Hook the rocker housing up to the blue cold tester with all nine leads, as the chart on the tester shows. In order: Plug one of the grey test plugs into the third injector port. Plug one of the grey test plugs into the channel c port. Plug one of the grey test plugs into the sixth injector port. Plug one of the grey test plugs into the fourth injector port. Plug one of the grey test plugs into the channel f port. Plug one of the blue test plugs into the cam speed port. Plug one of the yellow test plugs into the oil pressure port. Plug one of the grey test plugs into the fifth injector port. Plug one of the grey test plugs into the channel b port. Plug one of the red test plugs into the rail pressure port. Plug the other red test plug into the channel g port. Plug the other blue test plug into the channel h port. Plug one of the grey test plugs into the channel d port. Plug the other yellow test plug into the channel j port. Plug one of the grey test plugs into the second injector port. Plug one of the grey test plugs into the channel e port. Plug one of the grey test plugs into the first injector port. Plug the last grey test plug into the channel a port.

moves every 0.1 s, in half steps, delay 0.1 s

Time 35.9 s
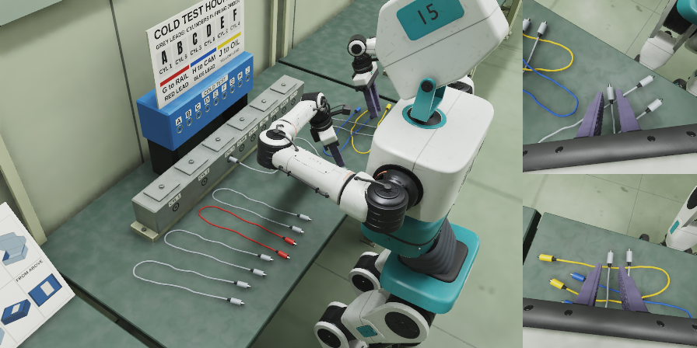C543 R610759611537590480455499411032e656695603 L570767551542591505513500401022e511693481

L519524501
L511516500
L504514500
L502518501
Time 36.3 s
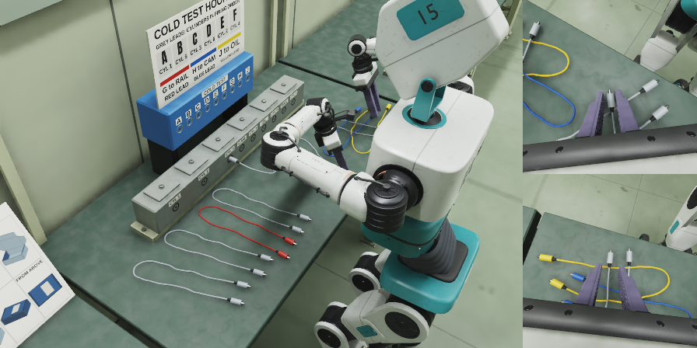C543 R610759611537590480455499411032e656695603 L574772552542591505511500401022e513696483

L499516502
L497512501
L494508500
L490504498
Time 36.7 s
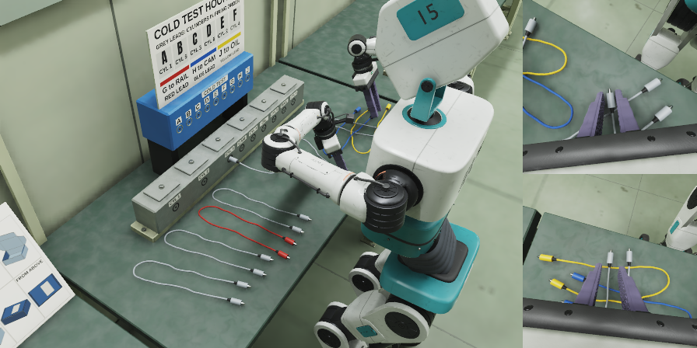C543 R610759611537590480455499411032e656695603 L574775552542591505511500401022e514698483

L487500499
L489498500
hold
L498500499
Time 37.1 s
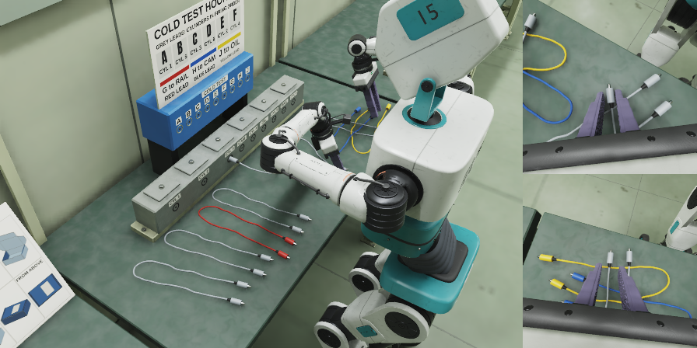C543 R610759611537590480455499411032e656695603 L571775552542591505511500401022e513698482

hold
hold
L500500500500502500478
hold
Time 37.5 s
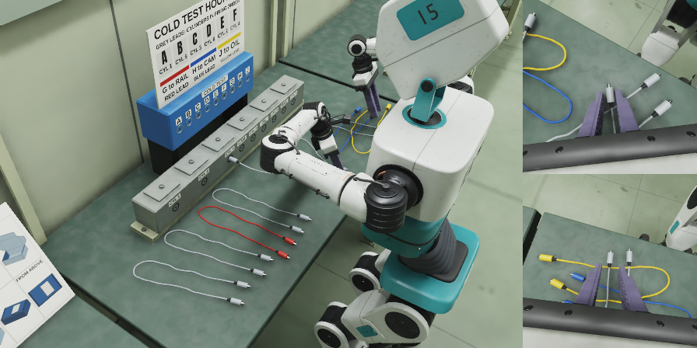C543 R610759611537590480455499411032e656695603 L571775551542591505511500401022e513698482

hold
hold
hold
hold
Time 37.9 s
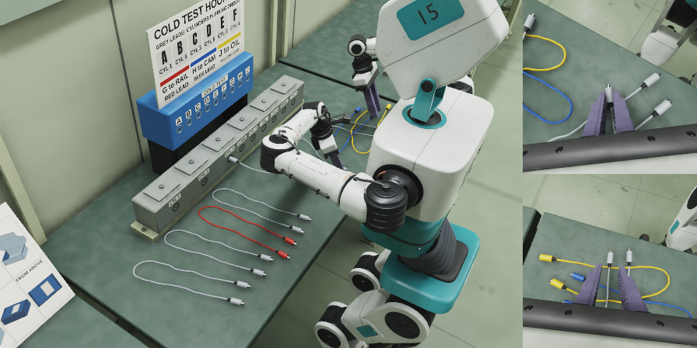C543 R610759611537590480455499411032e656695603 L571775552542591505511500401013e513698482

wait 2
L491478496500504500500
L482456491500508500500
L466440482500516500500
L457434472500526500500
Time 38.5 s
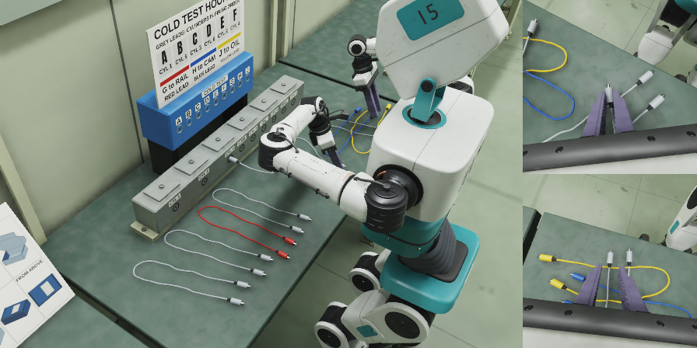C543 R610759611537590480455499411032e656695603 L569769550542591503506500400013e512695481

L450442465500532500500
L447454459498536499500
L446462459498536499500
L447466459498536499500
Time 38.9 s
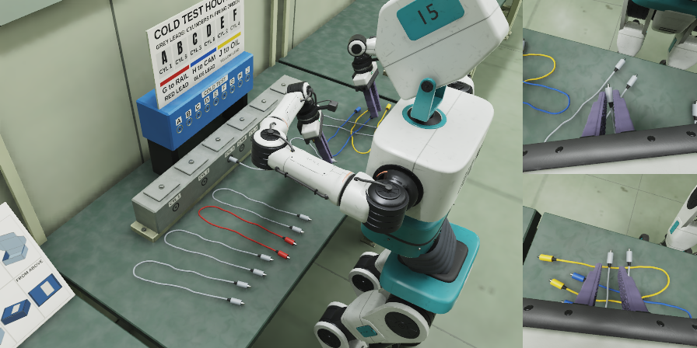C543 R610759611537590480455499411032e656695603 L557757542542591493481501402013e508689477

L447466459500536500500
L447466461500536500500
L444466462498536499500
L444464462497538501500
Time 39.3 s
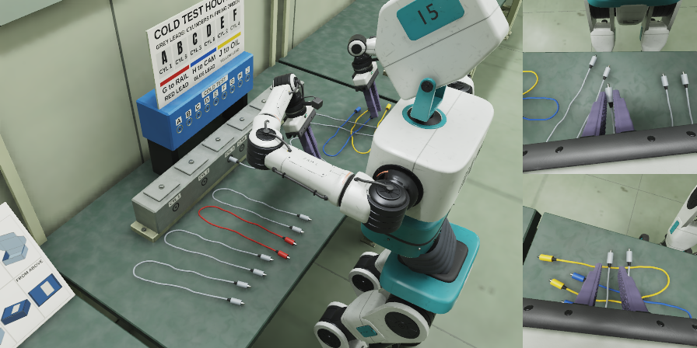C543 R610759611537590480455499411032e656695603 L545749533539590482455501411013e505686473

L445466460499538502500
L449468462499536502500
L456472471500536500500e501476496
L463476481500536500500e507466503
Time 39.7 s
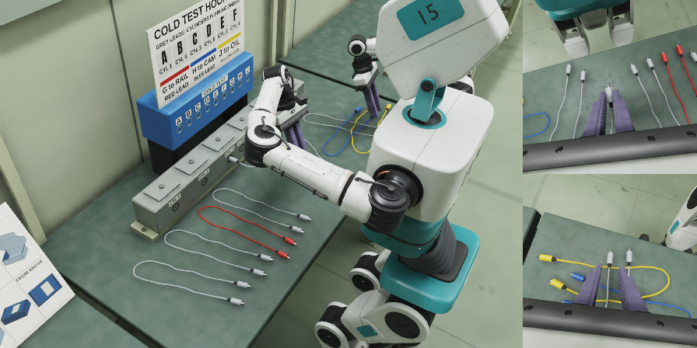C543 R610759611537590480455499411032e656695603 L533741525532590471432501427013e504682471

L469480485500536500500e511464509
L474484490499536502500e516464513
L475486492499536502500e518468514
L476484495500536500500e517468511
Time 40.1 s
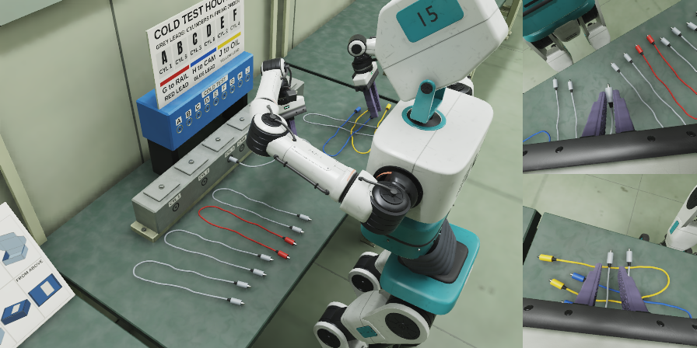C543 R610759611537590480455499411032e657695603 L526737522522590464414500448013e506674472

L477484493500536500500e516468509
L477484493499536502500e515466506
L476484495500536500500e515468506
L474484496500536500500e516468504
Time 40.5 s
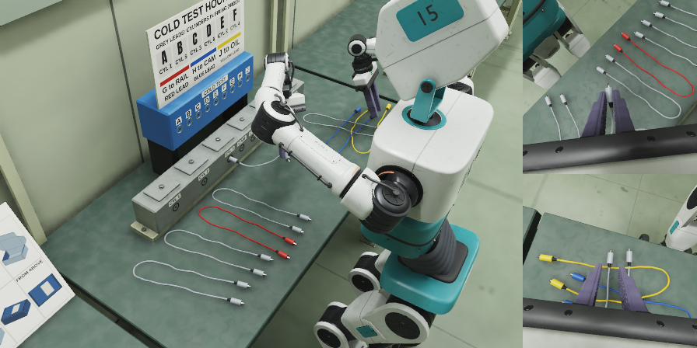C543 R610759611537590480455499411032e657695603 L521734521511590459403500474013e509667474

L474484494500536500500e515468500
L476482495500536500500e516466498
L476482495500536500500e515466495
L476484495500536500500e513468494
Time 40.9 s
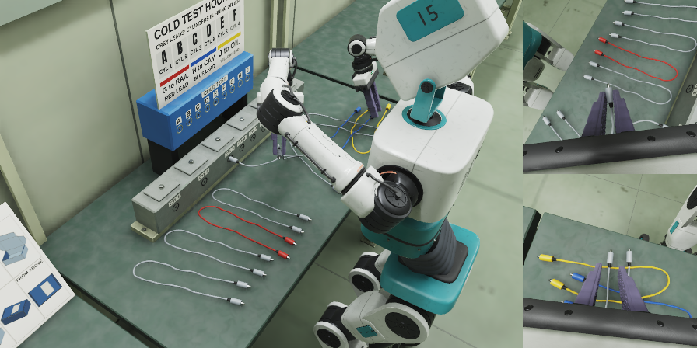C543 R610759611538590480455499411032e656695603 L515730520500590457400500501013e513660474

L476486495500536500500e506476490
L474486494500536500500e501484487
L474484494500536500500
L476484497500536500500
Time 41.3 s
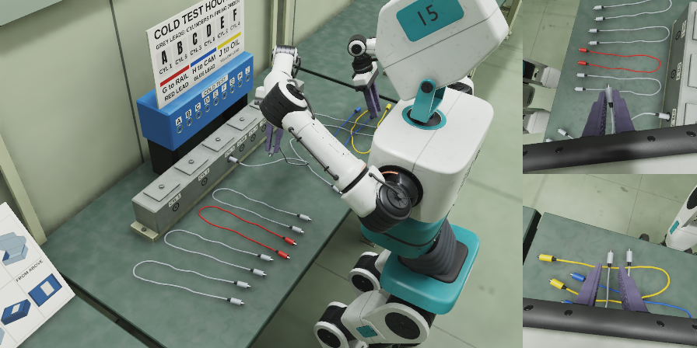C543 R610759611537590480455499411032e656695603 L510727519488590459404501529013e514655472

L476482497500536500500
L476482495500536500500
L475486498500536500500
L473488502500536500500
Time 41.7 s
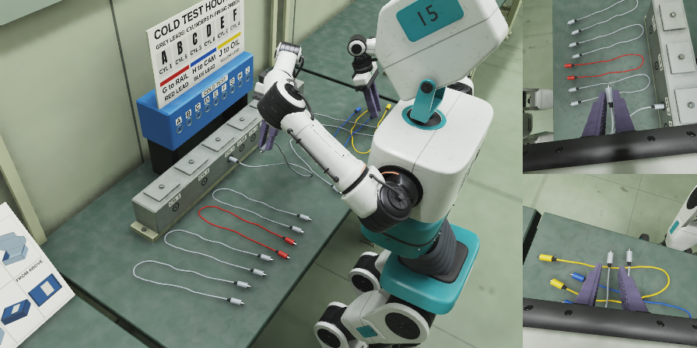C543 R610759611537590480455499411032e657695603 L505723518477590464416501555013e513652468

L475490509500536500500
L477492514500536500500
L478494517500536500500
L477492519502536501500
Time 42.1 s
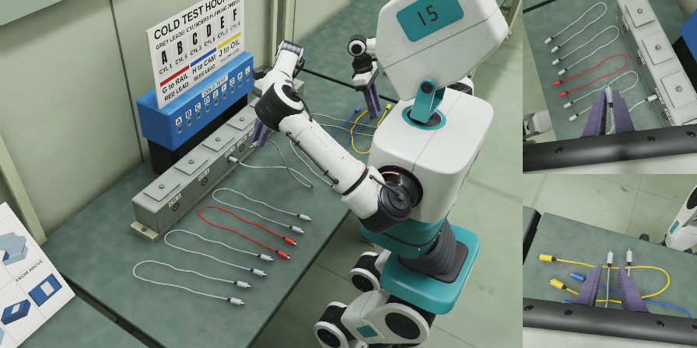C543 R610759611537590480455499411032e657695603 L499721521468591472435501576013e512651465

L477492519502536501500
L477494519500536500500
L479494520500534500500
L481494520500534500500
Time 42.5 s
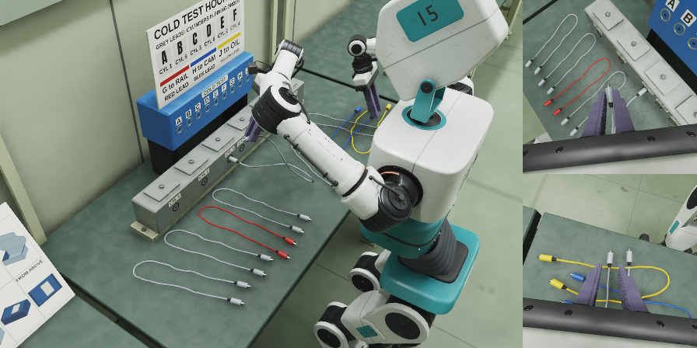C543 R610759611537590480455499411032e657695603 L494719525462591482458500591013e510650463

L481494520500536500500
L480494518500536500500e494496483
L480494518502536501500
L480492518502536501500
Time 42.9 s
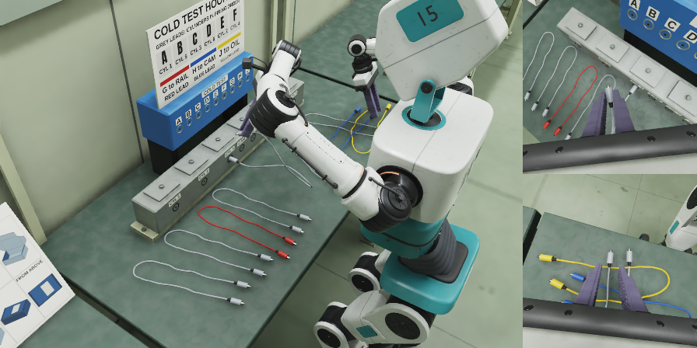C543 R610759611537590480455499411032e657695603 L490718529458591493484500599013e509650459

L479492520500536500500e483512482
L479494520500536500500e483516484
L479496520500536500500
L482494519500536500500
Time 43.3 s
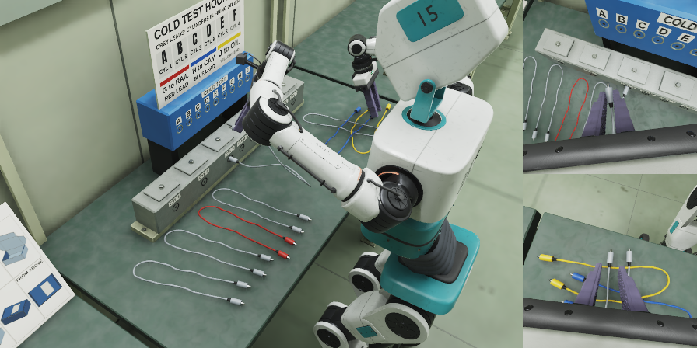C543 R610759611537590480455499411032e657695603 L486717534458591505512500599013e505652455

L482492519500536500500
L481492520500536500500
L481492520502536501500
L484494519502534501500
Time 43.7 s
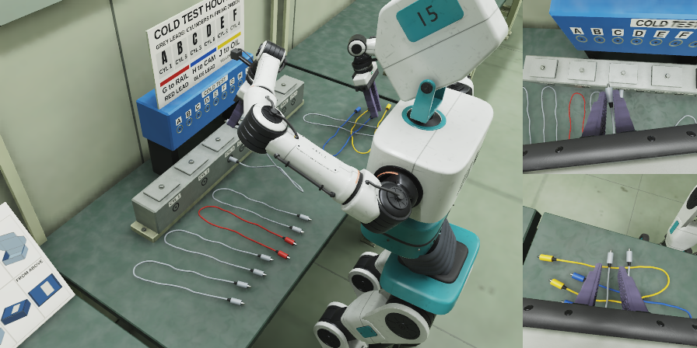C543 R610759611537590480455499411032e657695603 L482715538461591516539500592013e503654451

L488496514500526500500
L492496510500518500500
hold
hold
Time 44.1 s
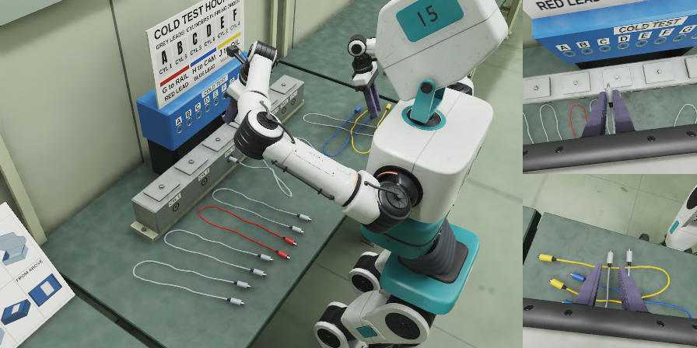C543 R610759611537590480455499411032e657695603 L480714541464590524555500583013e501657449

L500500500500500500500
hold
hold
hold
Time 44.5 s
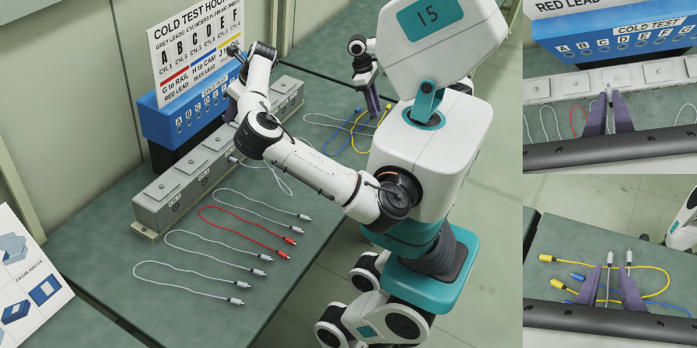C543 R610759611537590480455499411032e657695603 L480714541465590524555500583013e501657449

hold
hold
hold
hold
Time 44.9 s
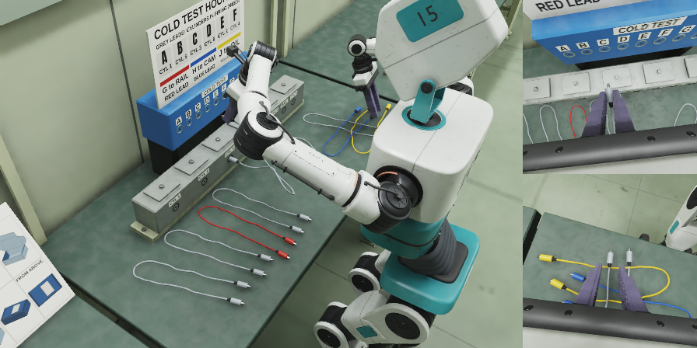C543 R610759611537590480455499411032e657695603 L480714541465590524555500583013e501657449

hold
hold
hold
L491506507
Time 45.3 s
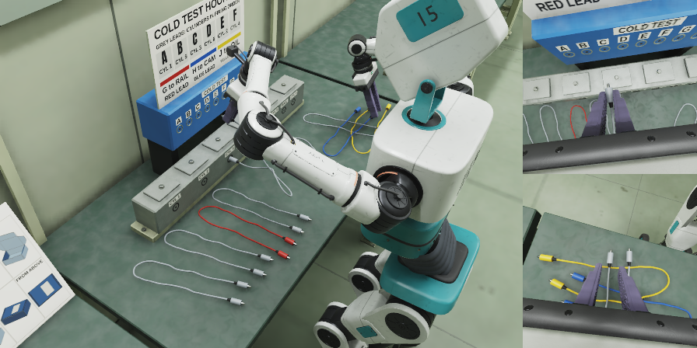C543 R610759611537590480455499411032e657695603 L480714541464590524555500583013e501657449

L480514513
L470520520
L465522527
L462522530
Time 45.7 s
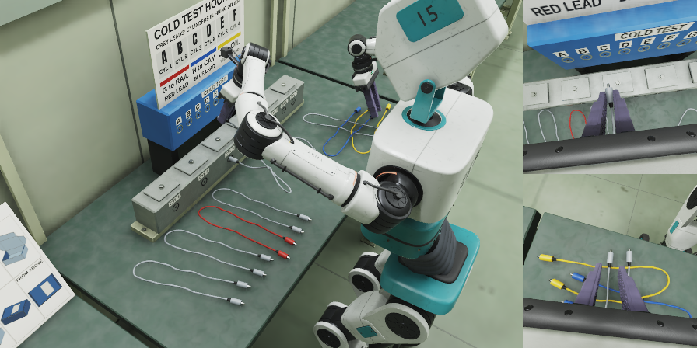C543 R610759611537590480455499411032e657695603 L475717544465591523555500583013e501659452

L462522530
L459518527
L460514525
L468510520
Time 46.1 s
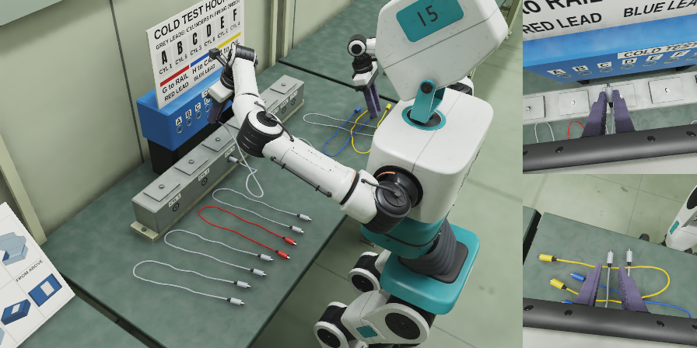C543 R610759611537591480455499411032e657695603 L466722550465591523555500583013e502664459

L480506513
L491502507
hold
hold
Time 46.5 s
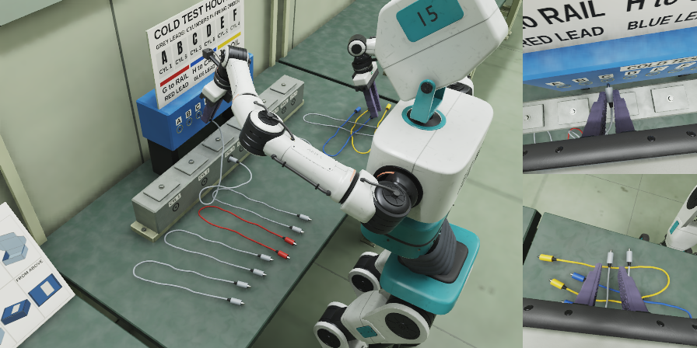C543 R610759611537590480455499411032e657695603 L462723553465591524555500583013e503666463

L500500500
hold
hold
hold
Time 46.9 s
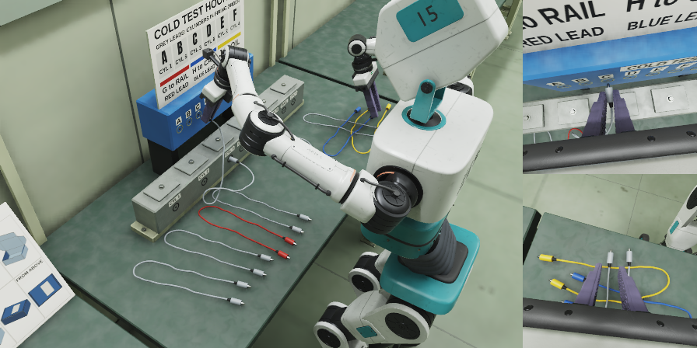C543 R610759611537590480455499411032e657695603 L462723553464590524555500583013e503666463

hold
hold
L497500503
L493502506
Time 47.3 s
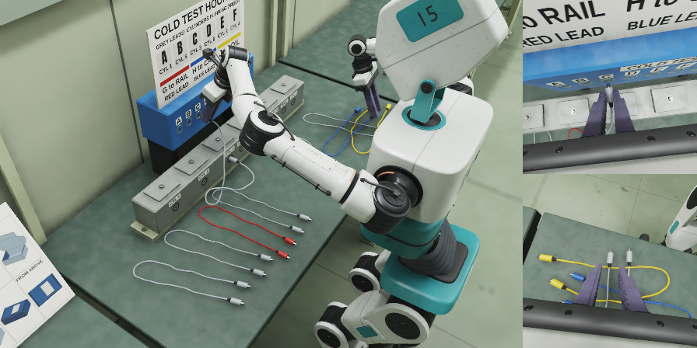C543 R610759611537590480455499411032e657695603 L462723553464590524555500583013e503666463

L493502506
L491500505
L492500503
L492500503
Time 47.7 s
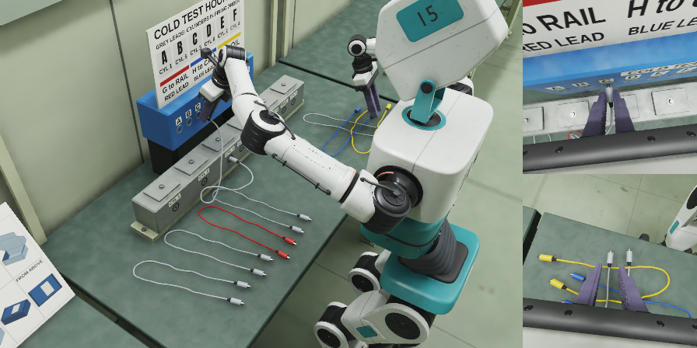C543 R610759611537591480455499411032e657695603 L460723554465591523555500583014e503667465

L491500505
L491500505
hold
L494500504501500503500
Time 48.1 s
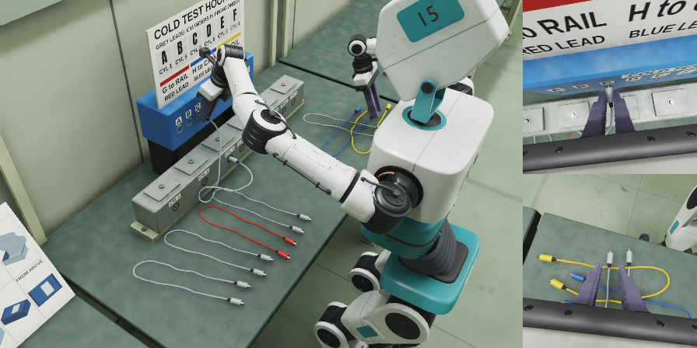C543 R610759611537591480455499411032e657695603 L460723554465591523555500583013e504668466

hold
hold
hold
hold
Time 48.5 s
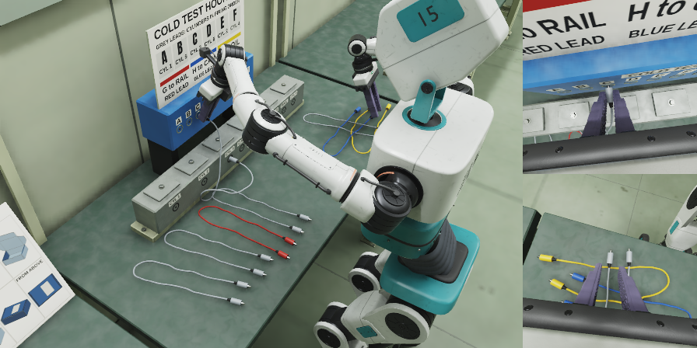C543 R610759611537591480455499411032e657695603 L460723554465591523555500583013e504668466

hold
hold
hold
hold
